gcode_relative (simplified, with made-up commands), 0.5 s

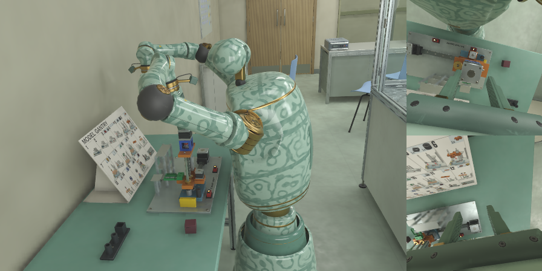R 544 -240 298, 1 1 -100, 1 -100 -1, 50. L 323 127 306, -22 -1 -98, 0 100 -1, 50. Base. Camera 51 1217 704, 17 -91 -37, -99 -15 -8

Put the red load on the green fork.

T2 G91 G1 X-9.1 Y82.4 Z-20.7 A0.2 B4.9 C3.1 S58.5
